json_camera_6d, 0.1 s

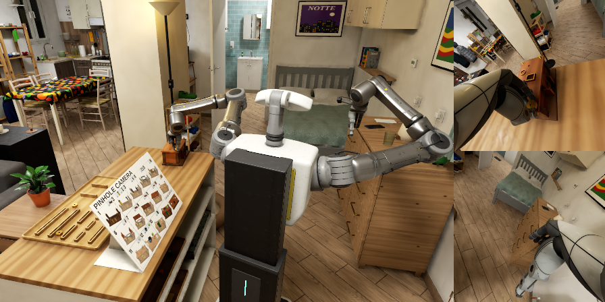R 604 -107 1371, 0 91 42, 44 -38 81, 104, tips 9 -10 133, 25 112 135, 7 113 135, -11 113 131. L -295 -15 1663, -1 90 43, 44 39 -81, 15, tips 16 -35 134, 26 -67 136, 6 -66 134, -12 -47 60. Base. Camera 808, 0 -91 -42
{"right": {"position": [0.604, -0.107, 1.371], "rotation": [-0.898, -0.190, 0.397, 0.440, -0.377, 0.815], "gripper": 0.104, "thumb": [0.009, -0.010, 0.133], "index": [0.025, 0.112, 0.135], "middle": [0.007, 0.113, 0.135], "ring": [-0.011, 0.113, 0.131]}, "left": {"position": [-0.295, -0.015, 1.663], "rotation": [0.899, -0.181, 0.398, 0.437, 0.391, -0.810], "gripper": 0.015, "thumb": [0.016, -0.035, 0.134], "index": [0.026, -0.067, 0.136], "middle": [0.006, -0.066, 0.134], "ring": [-0.012, -0.047, 0.060]}, "base": [0.000, 0.000, 0.000]}

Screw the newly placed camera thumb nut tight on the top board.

{"right": {"position": [0.604, -0.107, 1.371], "rotation": [-0.898, -0.189, 0.398, 0.440, -0.376, 0.815], "gripper": 0.104, "thumb": [0.009, -0.010, 0.133], "index": [0.025, 0.112, 0.135], "middle": [0.007, 0.113, 0.135], "ring": [-0.011, 0.113, 0.131]}, "left": {"position": [-0.293, -0.013, 1.665], "rotation": [0.945, -0.137, 0.297, 0.328, 0.405, -0.854], "gripper": 0.000, "thumb": [0.018, -0.066, 0.121], "index": [0.023, -0.048, 0.129], "middle": [0.006, -0.054, 0.129], "ring": [-0.011, -0.046, 0.061]}, "base": [0.000, 0.000, 0.000]}
